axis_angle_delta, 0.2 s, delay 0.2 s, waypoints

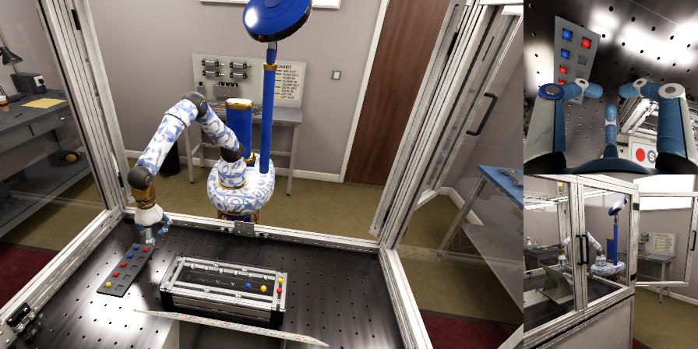R 519 -197 980, 0 0 -100, 24 97 0, 27, tips 0 -21 132, 19 11 132, -19 11 132. Base. Camera 1169 209 1682, -85 -5 -52, -9 100 5

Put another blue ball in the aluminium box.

position: -3.5 -9.4 -2.9; rotation: 0.01 0.01 1.00 3.7; gripper: 2.6; thumb: 0.0 0.0 0.0; index: 0.0 0.0 0.0; middle: 0.0 0.0 0.0
base: 0.0 0.0 0.1
